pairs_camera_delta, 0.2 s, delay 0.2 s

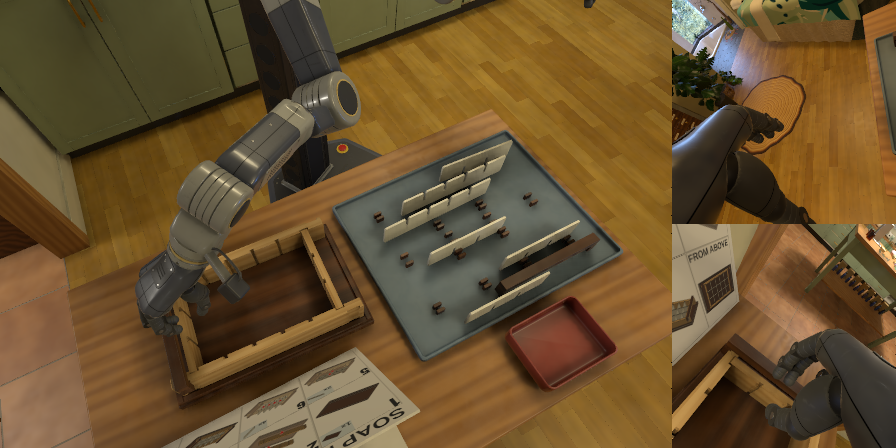R -224 140 652, 4 54 84, -87 44 -23, 27, tips 15 26 124, 24 68 126, 6 68 125, -10 40 66, -22 39 60. L 417 -437 808, 5 51 86, -83 -46 32, 96, tips 15 12 123, 21 -106 124, 4 -106 125, -13 -107 122, -28 -104 102. Base. Camera 759, -5 -51 -86

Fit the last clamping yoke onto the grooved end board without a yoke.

R: position x=+97 y=-26 z=+7 rotation rx=-0.6 ry=-6.8 rz=-10.2 grip=+1 thumb thumb_x=+0 thumb_y=+0 thumb_z=+0 ring ring_x=+0 ring_y=+0 ring_z=+0 little little_x=+0 little_y=+0 little_z=+0 | L: position x=+0 y=+0 z=+0 rotation rx=-0.1 ry=+0.0 rz=+0.0 | base forward=+0 left=+0 turn_left=+0.0
